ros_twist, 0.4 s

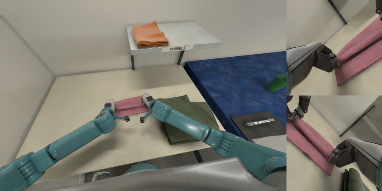R 485 -71 27, 26 6 -96, 94 20 27, 3, tips 16 41 123, 21 59 125, 4 58 124. L 476 124 27, 27 4 -96, -95 -15 -27, 4, tips 16 -40 123, 21 -59 125, 4 -60 125. Base. Head -8 52. Camera 138 -10 569, 61 -8 -79, -14 -99 0

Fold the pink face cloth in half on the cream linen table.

right_twist: {linear: {x: 0.000, y: -0.001, z: 0.005}, angular: {x: -0.05, y: 0.27, z: 0.00}}
right_gripper: {position: 0.026}
right_thumb: {thumb_x: 0.000, thumb_y: -0.027, thumb_z: 0.003}
right_index: {index_x: 0.001, index_y: 0.018, index_z: 0.002}
right_middle: {middle_x: 0.000, middle_y: 0.014, middle_z: 0.001}
left_twist: {linear: {x: 0.002, y: -0.001, z: 0.005}, angular: {x: -0.06, y: 0.26, z: 0.00}}
left_gripper: {position: 0.025}
left_thumb: {thumb_x: 0.000, thumb_y: 0.023, thumb_z: 0.002}
left_index: {index_x: 0.000, index_y: -0.015, index_z: 0.000}
left_middle: {middle_x: 0.000, middle_y: -0.013, middle_z: 0.000}
cmd_vel: {linear: {x: 0.000, y: 0.000}, angular: {z: 0.000}}
head: {pan: 0.00, tilt: 0.00}
